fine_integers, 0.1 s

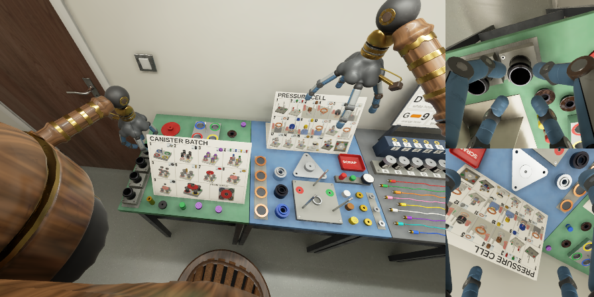R 750 -214 1236, 0 0 -100, 0 100 0, 195, tips 0 -110 179, 109 0 179, 0 109 179, -109 0 179. L 523 565 958, 0 -1 -100, 74 68 0, 57, tips 0 38 179, 39 0 179, 0 -38 179, -38 0 179. Base. Camera 106 24 1720, 54 18 -82, 31 -95 0
75034,-21374,123602,5,-31397,23,19540,0,-10963,17891,10937,-5,17899,0,10944,17897,-10938,-4,17899,52296,56535,95789,12638,28737,-83,5706,0,3837,17912,3884,-27,17865,-10,-3828,17860,-3850,24,17872,0,0,0

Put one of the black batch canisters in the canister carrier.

75032,-21360,123600,6,-31390,19,19540,0,-10955,17894,10935,-12,17901,0,10935,17901,-10935,-12,17901,52326,56803,93645,12565,28819,-32,5723,0,3848,17912,3832,-28,17859,-10,-3840,17855,-3894,24,17873,-10,12,2
